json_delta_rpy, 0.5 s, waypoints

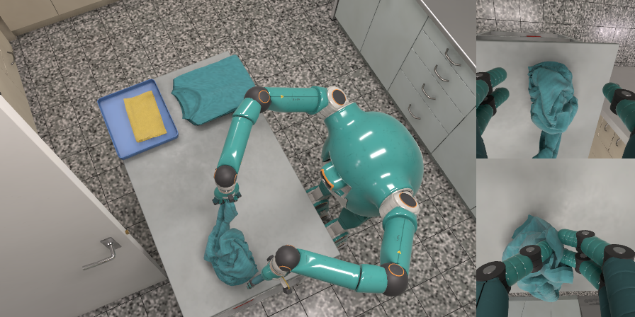R 557 -80 225, 1 0 -100, -100 0 -1, 2, tips 0 -10 143, 12 10 145, -12 9 145. L 562 240 279, 24 0 -97, 97 0 24, 100, tips 0 59 145, 12 -58 147, -12 -58 147. Base. Camera 731 415 1794, -16 -37 -92, -90 43 -1

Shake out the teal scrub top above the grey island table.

{"right": {"position": {"x": -3.4, "y": -7.2, "z": 24.0}, "rotation": {"roll": -0.1, "pitch": 0.2, "yaw": 0.0}, "grip": 0.00, "thumb": {"thumb_x": 0.0, "thumb_y": 19.5, "thumb_z": -10.4}, "index": {"index_x": 0.0, "index_y": -17.0, "index_z": -8.1}, "middle": {"middle_x": 0.0, "middle_y": -15.4, "middle_z": -7.2}}, "left": {"position": {"x": -7.2, "y": 3.4, "z": 2.0}, "rotation": {"roll": 0.0, "pitch": 0.4, "yaw": -0.3}, "thumb": {"thumb_x": 0.0, "thumb_y": -0.2, "thumb_z": -0.3}, "index": {"index_x": 0.0, "index_y": 0.1, "index_z": -0.8}, "middle": {"middle_x": 0.0, "middle_y": 0.1, "middle_z": -0.3}}, "base": {"forward": 0.0, "left": 0.2, "turn_left": 0.0}}
